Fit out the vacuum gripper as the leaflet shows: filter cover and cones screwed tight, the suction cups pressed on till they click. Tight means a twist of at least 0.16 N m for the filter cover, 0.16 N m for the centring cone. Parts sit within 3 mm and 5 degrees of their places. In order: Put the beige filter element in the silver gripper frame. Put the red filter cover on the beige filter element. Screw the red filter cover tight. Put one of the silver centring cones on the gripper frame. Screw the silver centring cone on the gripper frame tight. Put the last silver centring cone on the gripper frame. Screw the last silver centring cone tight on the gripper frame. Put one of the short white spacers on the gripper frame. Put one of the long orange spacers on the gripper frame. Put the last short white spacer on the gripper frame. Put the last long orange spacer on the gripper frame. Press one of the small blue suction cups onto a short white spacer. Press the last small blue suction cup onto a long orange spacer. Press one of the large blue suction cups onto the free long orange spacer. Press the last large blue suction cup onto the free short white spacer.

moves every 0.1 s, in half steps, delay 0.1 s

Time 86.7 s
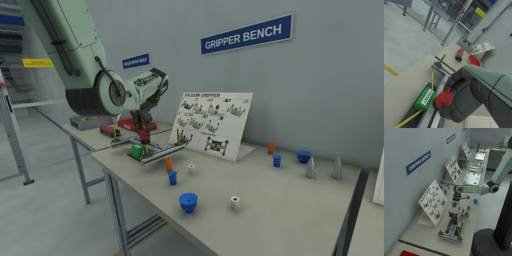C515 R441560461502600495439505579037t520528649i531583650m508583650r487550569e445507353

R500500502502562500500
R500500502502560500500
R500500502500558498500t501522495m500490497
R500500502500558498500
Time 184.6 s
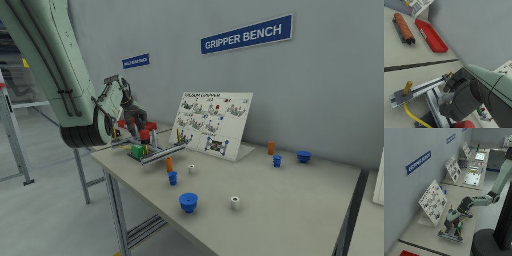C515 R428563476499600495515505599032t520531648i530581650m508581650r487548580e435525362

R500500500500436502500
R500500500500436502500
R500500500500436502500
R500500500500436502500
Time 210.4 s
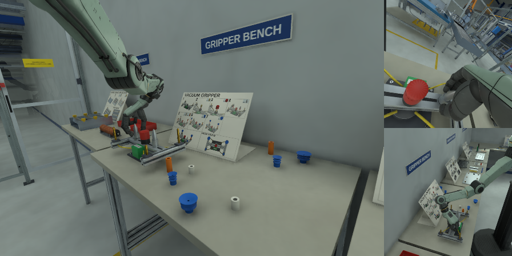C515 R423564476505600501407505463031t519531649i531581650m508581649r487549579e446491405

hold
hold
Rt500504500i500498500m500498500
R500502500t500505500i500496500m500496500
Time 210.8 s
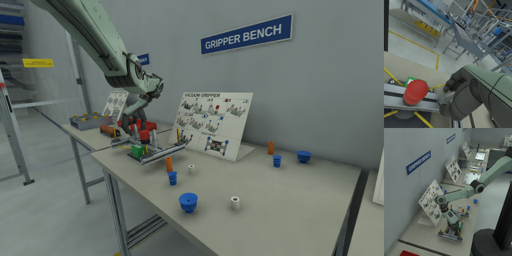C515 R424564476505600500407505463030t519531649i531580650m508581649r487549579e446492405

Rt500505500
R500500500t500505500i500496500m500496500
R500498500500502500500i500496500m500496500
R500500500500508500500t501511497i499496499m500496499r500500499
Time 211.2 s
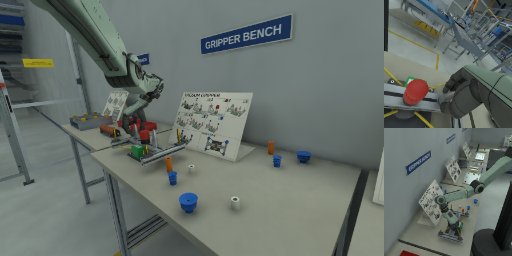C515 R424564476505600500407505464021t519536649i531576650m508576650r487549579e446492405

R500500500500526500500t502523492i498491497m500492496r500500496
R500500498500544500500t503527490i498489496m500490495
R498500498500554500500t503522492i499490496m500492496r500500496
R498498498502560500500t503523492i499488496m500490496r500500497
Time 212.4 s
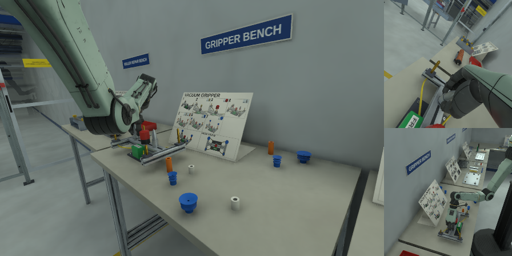C515 R427564477502600495440505580018t519538648i531575649m508574649r487551568e442522369

R498500504500564500500t502517495
R498500504502566498500i499493498
R498500504502566498500t503517495m500496498
R498500504502564498500
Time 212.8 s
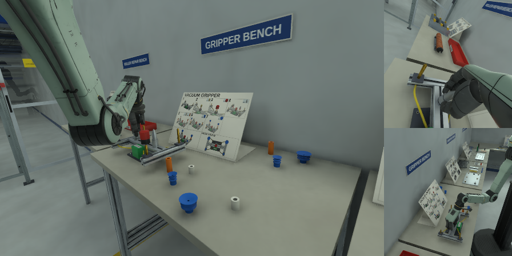C515 R428564476499600495486505599018t519537648i531575649m508573649r486551568e438525362

R498500504500564498500t503516495
R500500504500566500500
R500500504502566498500t503517495
R500500504500564498500
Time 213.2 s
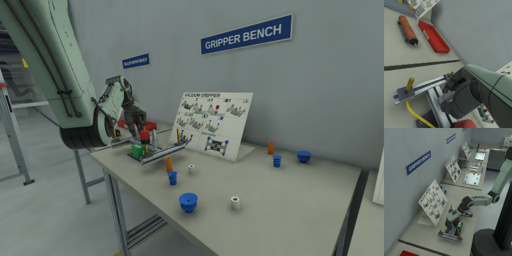C515 R428564474496600496535505594018t519537648i531574649m508573649r486551568e433525362

R500500506500564498500t503519495i498493498
R500500506500566498500t503519494m500495498
R500500504500566498500
R502500504500566498500
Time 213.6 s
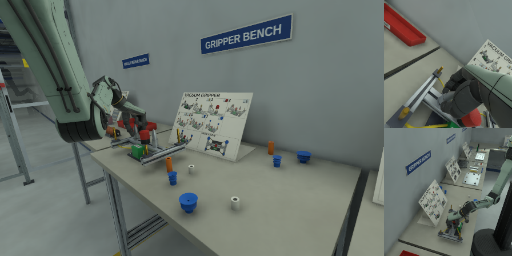C515 R428564473495600498575505565018t519537648i530574649m508573649r486551568e427521369

R504500504498566498500
R504500504498564498500
R504500504498564498500
R504500504498566498500
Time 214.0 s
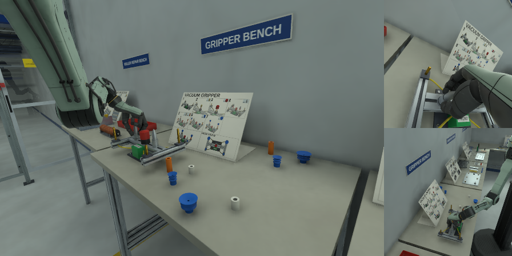C515 R427564472494600501597505522018t519537648i530574649m508573649r486551568e422513381

R504500504498566498500
R504500504498564500500
R506500502500548500500
R506500502500522498500
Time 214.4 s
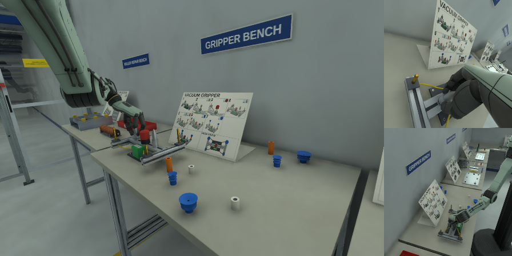C515 R426564472495600503597505477018t518537648i530574649m508574649r486551568e419502394

hold
R504500502498500500500t505519495i499492498
R506500502
R504500502
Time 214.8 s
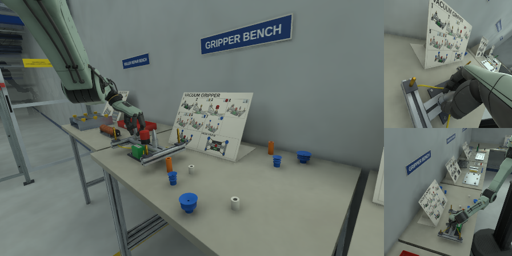C515 R426564471496600503597505475018t518537649i531574650m508573649r486551568e418500395

Rt502509498i499497499m500498500
Rt500500499i500501500m500501500
R504502502500498500500
Rt500500499i500501500
R504500500500482500500t501500500i500501500m500501500
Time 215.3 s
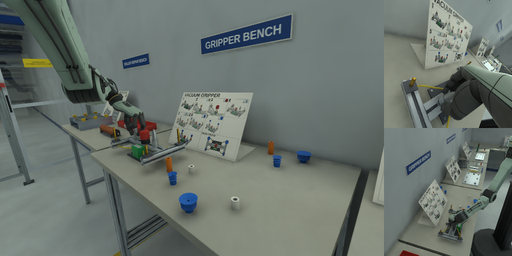C515 R427564472495600503597505478022t517534648i531575650m508575649r486551568e419501395

R502500500500454500500t501500500i500502500m500502500
R500500500500438500500t501498500i500504500m500505500
R500500500500436498500t500498500m500503500
R500500500500436498500t500498500
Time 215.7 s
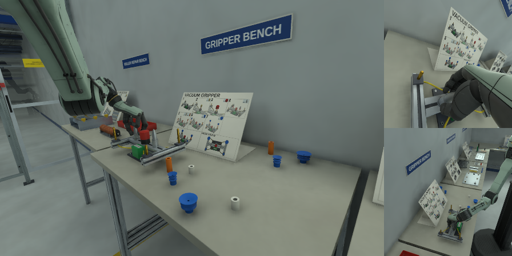C515 R428564472495600500599505516028t518532648i531579650m508579649r486551568e421511384

R500502500500434500500
R500502498502434500500m500501500r500499504
R500500498502434500500t501500500i500501500r500499506
R500500498500436500500m500502501r501498507
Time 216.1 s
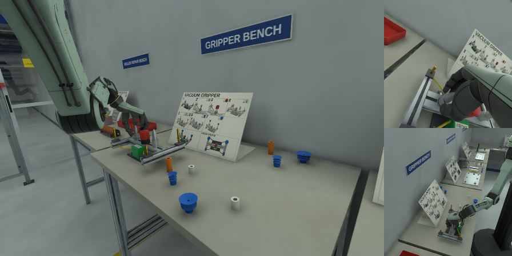C515 R428564473496600498578505563030t519531648i531580650m508579649r486550571e426520371

R500500500500436502500r501499506
R500502500500434502500i500501500r501499505
R502500500502436502500r500499504
R502500500502436502500
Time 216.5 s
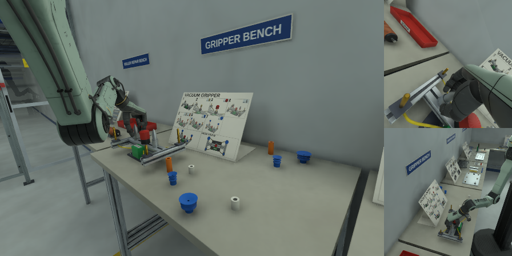C515 R428564475497600496538505592031t519531648i531581650m508581650r487549578e432525363

R500500500500434500500
R500500500500434500500
R500502500500436502500
R498502500500436502500
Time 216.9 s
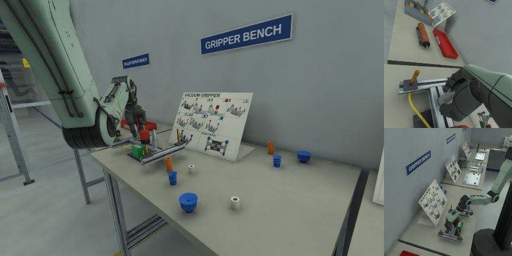C515 R428564476500600495489505599031t519531648i531581650m508581650r487548579e437525362

R498500500500434502500
R500500500498434502500
R500500502498436502500
R500500502498436502500
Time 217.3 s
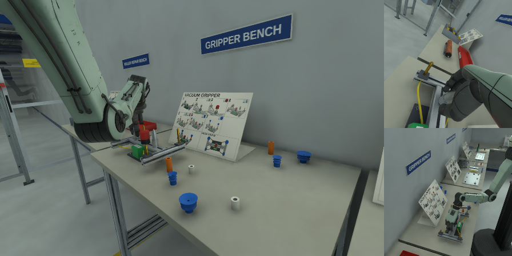C515 R426564477503600496443505582031t519531648i531581650m508581650r487548579e441522368

R502500500498434502500
R502500500498434502500
R500498500498434502500
R500498500498434500500
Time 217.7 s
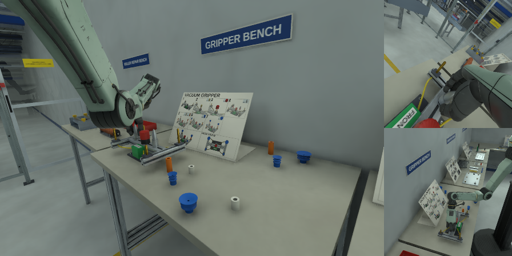C515 R425564477504600497410505544031t519531648i531581650m508581650r487548579e445515380

R500498500498436500500
R500498500498436500500
R500498500498436500500
R500498500498438500500
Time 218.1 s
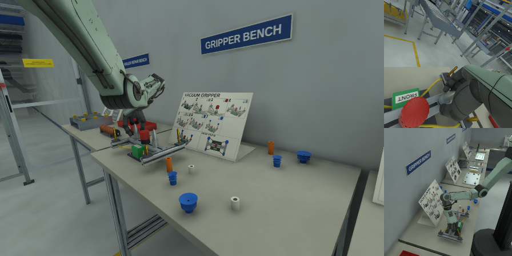C515 R424564476505600499400505495031t519531648i531581650m508581650r487548579e447503395

R500498500500442500500
R500498500500452500500
R500498500498474500500
hold
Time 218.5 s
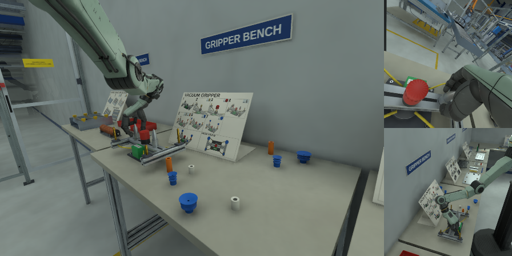C515 R423564476505600501408505462031t519531648i531581650m508581650r487548579e446491406

R500498498
hold
R500500500
Rt500502500i500498500m500498500
R500500502t500504500i500496500m500495500
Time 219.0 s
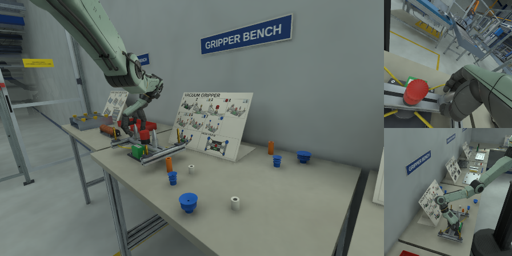C515 R423564476505600500408505462031t519531648i531581650m508581650r487548579e446491406

Ri500496500
R500500500t500504500i500496500m500495500
R500500498500502500500t500504500i500496500
Rt501504499i500499500m500498499
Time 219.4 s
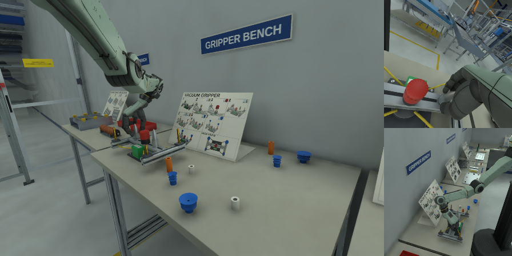C515 R423564476505600500408505462022t519535649i531576650m508575650r487548579e446491406

R500500500500510500500t502517495i499493498m500493497r500501497
R500502500500530500500t503528490i498488496m500488494r500500496
R500500500500546500500t503526491
R498500498502556500500t503526491i498487496m499488495r500500497
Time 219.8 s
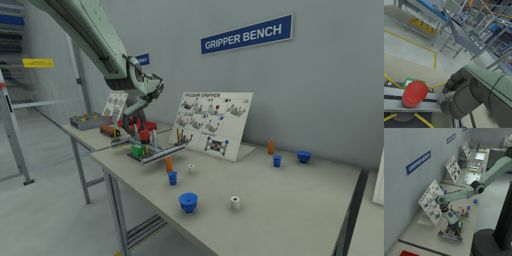C515 R424564476505600499403505477018t519538648i531575650m508573649r487549576e447499400

R498500498502564500500t504525492r500500497
R498500500500566500500t504524492i498489496m499489496r500500497
R500500500500564500500t504522493i498490497m500491497r500501497
R500500500502564500500t504520494i498491497m500492497r500501497
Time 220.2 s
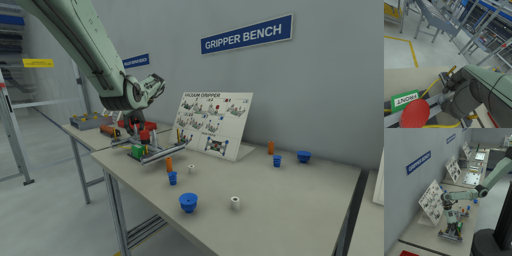C515 R425564477505600497403505525017t518537648i531574649m507572649r487548572e446512385

R498502500502564500500t504518494i499492497m500493497r500501497
R498502500502564500500t503517495m500494497r500501497
R498500502500566500500t503516496i499493498m500494498
R498500502500566500500t503517495r500502498
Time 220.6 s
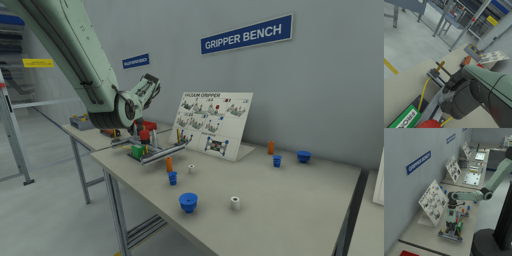C515 R427564477502600495432505573018t519537648i531575649m507573649r487550568e443521372

R496500500502564500500i498492498
R496502500502564498500
R498502502500564498500t504516496i499493498m500495498
R498502502500564498500t504515496
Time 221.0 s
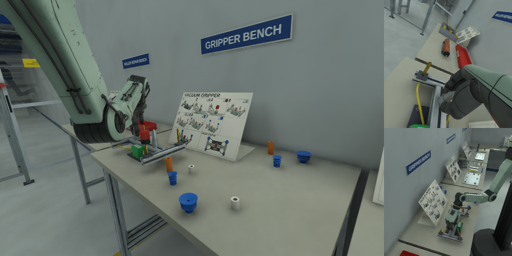C515 R427564476500600495469505595018t518537648i531574650m507572649r487552567e439525363

R496502504502564498500i499494498
R496502504502564498500t503514496
R498502502500566500500m501496498
R498502504500566500500t504514496
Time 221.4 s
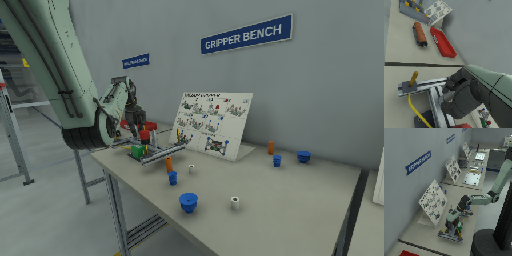C515 R428564475496600496525505597018t518536648i531574649m508572649r487552567e434525361

R498502504500564498500t504515496
R498502504498564498500
R498502504498564498500t504518495i499493498m499494498
R498502504498566498500t505518495
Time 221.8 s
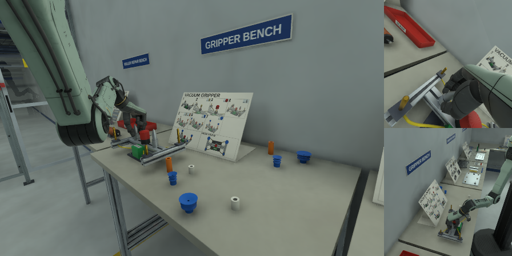C515 R428564474495600497564505577018t518536648i531574649m508573649r487552567e428522367

R500500504500566498500
R500502504498564498500m500495498
R500502504498564498500
R500502504498566498500
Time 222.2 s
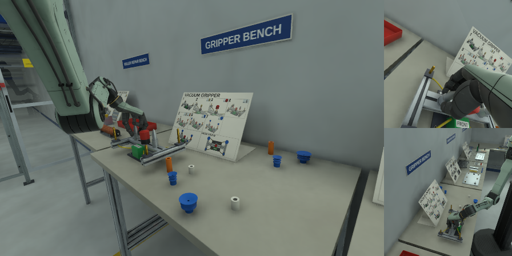C515 R428564472494600500593505537018t518536648i531574649m507572649r487552567e423515379

R502502506498566498500
R502502506498564500500
R502502504498562500500t506517495i498494498
R502502504498542498500
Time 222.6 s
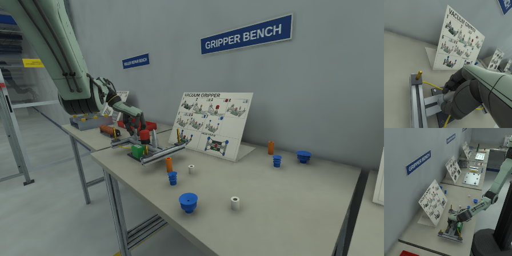C515 R427564472495600503599505488018t518537648i531574649m507572649r487552567e419503393

R502502504498516498500
R502502504498504500500
Rt506518495i499492498m500494498
R504502504t506519495
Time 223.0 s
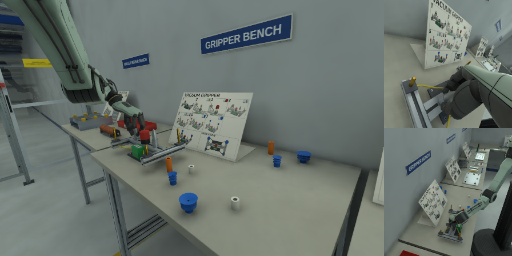C515 R426564471496600503597505474018t518537648i530574649m507573649r487552567e418500395

Rt505516495i499493498m500495498
R502502504t502507498i499497499m500498499
R502502504500498500500t500499500i500501500m500501500
hold
R502500504498496500500i500501500m500501500
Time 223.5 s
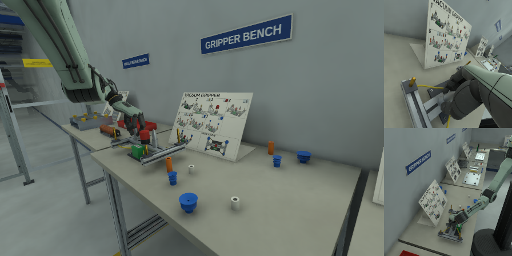C515 R426564472496600503597505475020t518535648i530575650m507574649r487552567e418501395

R502500502498474500500t501500500i500501500m500501500
R500500500500448500500t501499500i500503500m500502500
R500500498500436500500t501497500i500504500m500504500
R500502498500434500500i500503500
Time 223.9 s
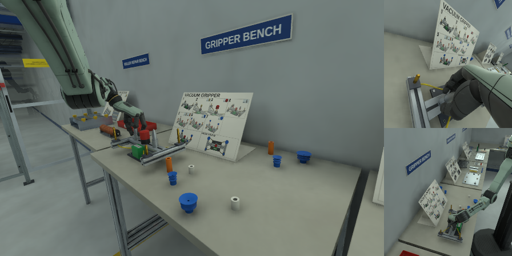C515 R427565472495600502600505501024t519533649i530577650m507576649r487552567e420509386

R500502498500434500500
R500502500500434498500i500501500m500502500r500498504
R500500500500434500500i500501500m501502500r500497507
R500500498500434500500i500501500r500497508
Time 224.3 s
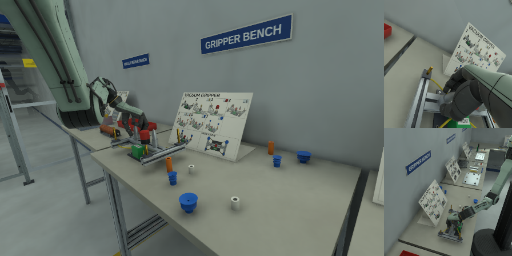C515 R428565473495600498587505549030t519531648i530580650m507580649r487550569e425519373

R500500498502434500500i500501500r500499507
R502502500502434500500t501500500r500500505
R500502500500434502500r500500504
R500502500500434502500
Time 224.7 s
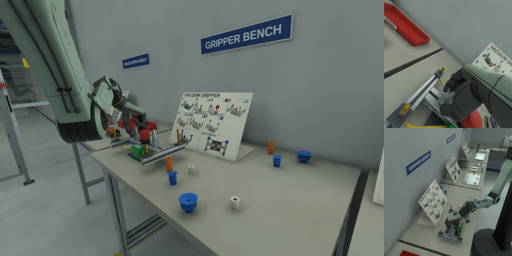C515 R428565474497600496551505586031t519531648i530581650m508581649r487549578e431524364

R500500500500436502500
R502500500500438502500
R502500500500438502500
R502502500500436500500
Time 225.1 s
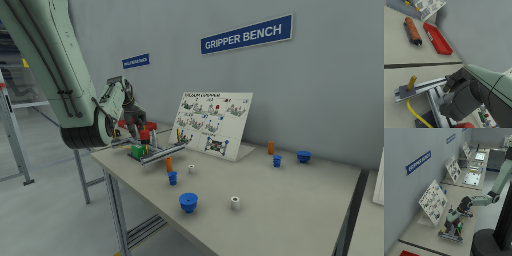C515 R428564476499600495505505600031t520531648i530581650m508581649r487548580e436525361

R500502500500436500500
R500502500500436502500
R500500500498434502500
R502500500498434502500
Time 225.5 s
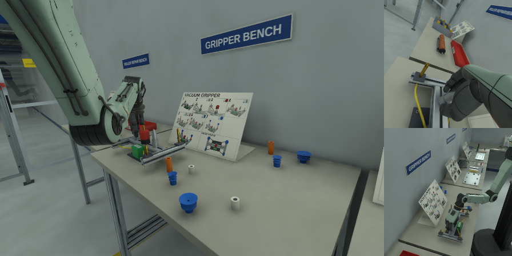C515 R427565477502600496456505590031t520531648i530581650m508581649r487548580e441523366

R500500502498434502500
R500500500498434502500
R500498500498434502500
R500498500498434500500
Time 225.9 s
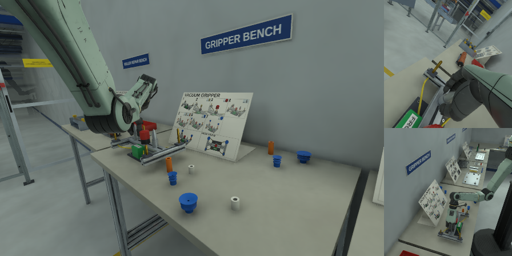C515 R426565477504600497418505557031t520531648i530581650m508581649r487548580e445517378

R500500500498434500500
R500500498498434500500
R500498500498434500500
R500498500498434500500
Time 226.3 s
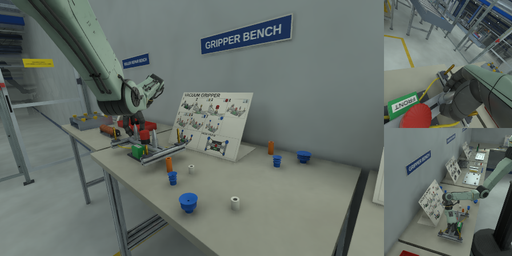C515 R424565477505600499401505510031t520531648i530581650m508581649r487548580e447506392

R500498500498440500500
R500498500498448500500
R500498500498454500500
R500498500500470500500
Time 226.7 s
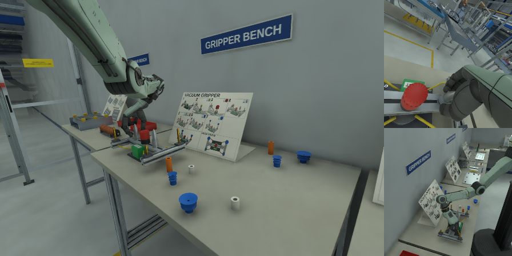C515 R423565476505600501406505466031t520531648i530581650m508581649r487548580e446491406

hold
hold
hold
hold
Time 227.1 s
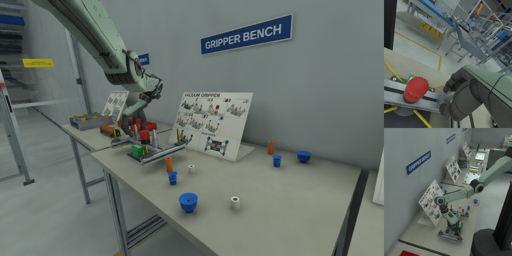C515 R423565476505600501410505458031t520531648i530581650m508581649r487548580e445489407

hold
hold
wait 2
R502502498t500503500i500498500m500498500
Rt500504500i500496500m500496500
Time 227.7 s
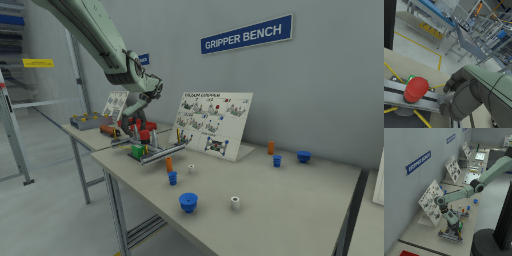C515 R423565476505600501409505458031t520531648i530581650m508581649r487548580e445490407

Rt500504500m500496500
Rt500504500i500496500m500496500
R498500500500502498500t500499500i500496500m500496500
R498500500500506498500i500496500m500496500
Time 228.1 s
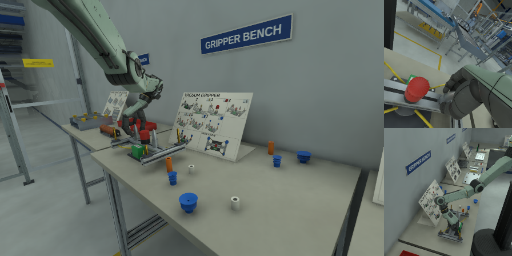C515 R423565476505600501409505458022t520535649i530576650m508576650r487548580e445490407

R500500500500524500500t500506498i500499499m500498499
R500500500500542502500t501520495i499493498m499493497r500500497
R500500500500552502500t503530490i498488495m499489494r500500496
R500500498500558500500t504532488i498485495m499486494
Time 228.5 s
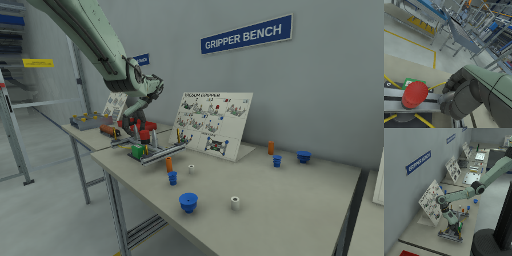C515 R424565476505600500402505480019t519537648i531574649m508574649r487548578e447500398

R498500498500560500500r500500497
R498500498500562500500t504531488i497484494m500485493r500500497
R498500498502562500500t505531488i497485495m500486494r500500497
R498500500502562500500r500501497
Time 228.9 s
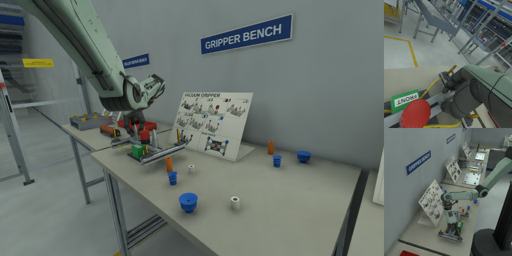C515 R425565477505600497404505526017t519538648i531574649m508573649r487548574e446513384

R498500500500562500500t505530489r500501497
R498500500500564500500t504528490i498486495m499487494r500501497
R498500500502564500500
R498500500502562500500t504526491i498487496m499488495r500501497
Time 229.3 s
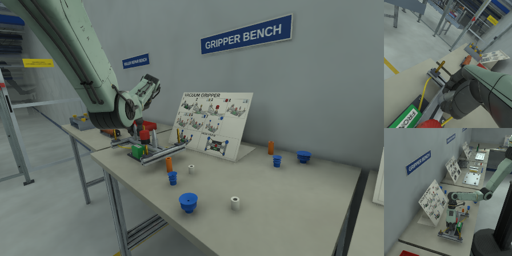C515 R426565477503600495427505568017t519537648i531574649m508573649r487550570e443521371

R498500500502562500500i497488496m499489495
R498500502500562498500t504525491r500501498
R498500502500562498500t504524492r500501499
R498500502502562498500
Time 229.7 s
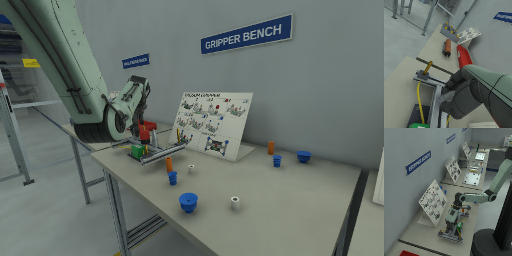C515 R427565476500600494467506594017t519537648i531574650m508573649r487551567e439525363

R498498502502562498500t504525492
R498498502500562498500
R500498502500564498500
R500498502502564498500
